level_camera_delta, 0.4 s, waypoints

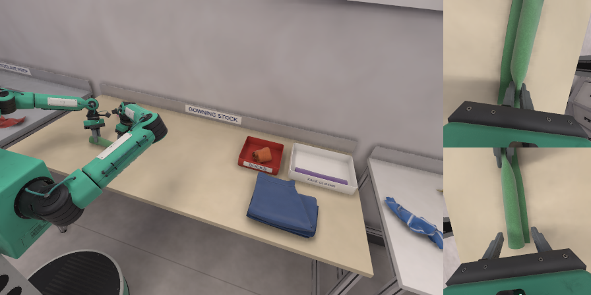R -501 832 1060, -29 95 -10, 29 18 94, 61. L -671 869 1102, 12 90 -43, -28 -39 -88, 11. Base. Camera 901, 4 62 78, 100 -7 0

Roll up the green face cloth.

R500497500524500493500 L501500501481500506496 B500500500
